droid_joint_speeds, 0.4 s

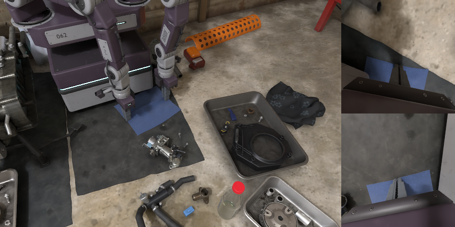R joints -39 78 97 5 4 -67, 323 29 17, 0 1 -100, -98 -20 0, 3. L joints 12 78 123 -1 -21 -89, 280 231 17, -1 -1 -100, 98 21 -1, 3. Torso joints 30. Camera 1009 -74 813, -60 27 -76, 41 91 0

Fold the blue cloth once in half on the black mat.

[0.01, -0.12, 0.11, -0.02, 0.02, 0.01, 0.95, -0.01, -0.14, 0.11, 0.00, 0.03, 0.01, 0.96, 0.000]
